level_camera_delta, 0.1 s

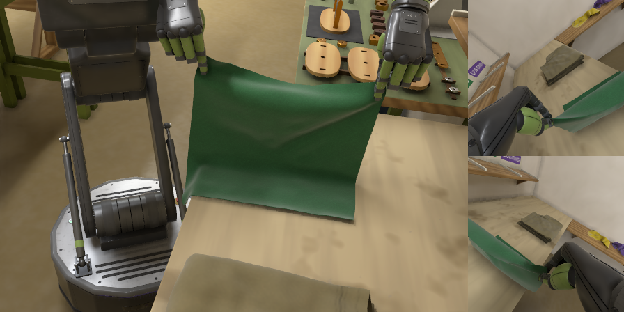R -33 376 724, 27 96 -4, 4 -5 -100, 0, tips 15 39 125, 17 51 125, 6 45 63, -10 43 56, -22 42 51. L 274 378 669, -6 100 -5, 17 5 98, 0, tips 14 -38 125, 17 -49 125, 6 -45 63, -10 -43 56, -22 -42 51. Base. Camera 1383, 4 62 78, 100 -6 0

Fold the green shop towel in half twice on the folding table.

R503515519500500500500t501516495i502487495 L505514519501500501500t502483494i502513495
